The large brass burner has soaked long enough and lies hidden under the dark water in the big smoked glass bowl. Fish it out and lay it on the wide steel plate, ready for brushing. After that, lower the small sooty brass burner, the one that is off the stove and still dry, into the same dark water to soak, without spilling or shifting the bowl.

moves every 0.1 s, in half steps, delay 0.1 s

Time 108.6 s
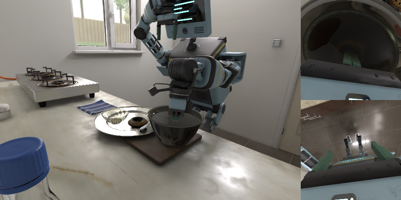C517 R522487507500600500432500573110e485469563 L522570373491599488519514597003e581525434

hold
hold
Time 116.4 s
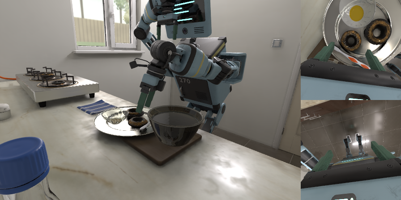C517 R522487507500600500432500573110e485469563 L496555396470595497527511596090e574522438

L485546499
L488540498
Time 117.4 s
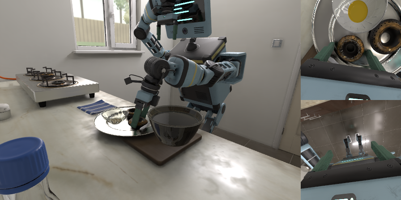C517 R522487507500600500432500573110e485469563 L491568396470595498527511596090e569526442

L500500500500500500460
L500500500500500500460
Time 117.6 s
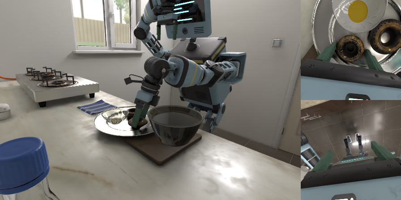C517 R522487507500600500432500573110e485469563 L491568396470595498527511596075e569526442

L500500500500500500490
L500500500500500500490
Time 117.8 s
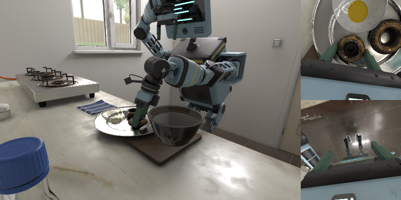C517 R522487507500600500432500573110e485469563 L491568396470595498527511596074e569526442

L500500500500500500490
hold
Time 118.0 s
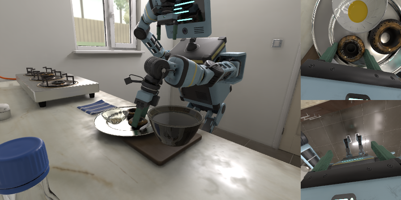C517 R522487507500600500432500573110e485469563 L491568396470595498527510596074e569526442

hold
hold
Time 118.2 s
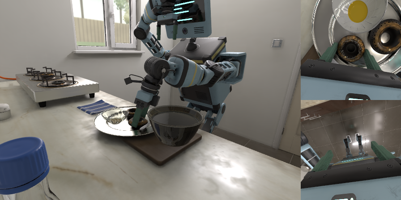C517 R522487507500600500432500573110e485469563 L491568396470595498527510596074e569526442

hold
L504488500
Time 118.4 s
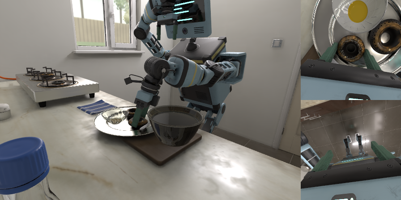C517 R522487507500600500432500573110e485469563 L491568396470595498527510596074e569526442

L507474499
L510462498
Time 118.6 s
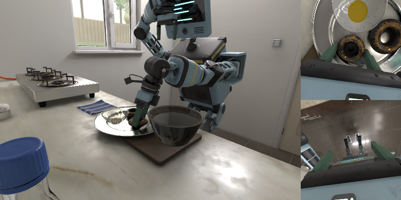C517 R522487507500600500432500573110e485469563 L492568396470596498527510596074e570526442

L509456500
L507444504
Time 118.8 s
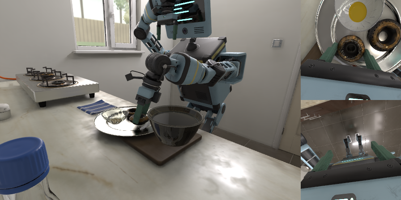C517 R522487507500600500432500573110e485469563 L493564396470595498527510596074e570525441

L509432505
L519424499
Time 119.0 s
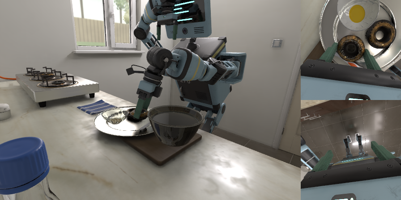C517 R522487507500600500432500573110e485469563 L493558396470595498527511596074e571522441

L533422488
L554442470498500495500
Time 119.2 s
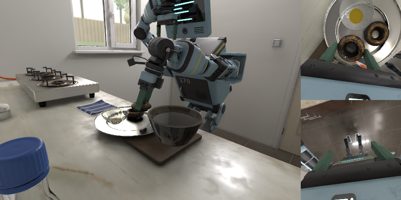C517 R522487507500600500432500573110e485469563 L495550396470595498527511596074e572518441

L571468452498500492500
L579490442498498492500e542488472
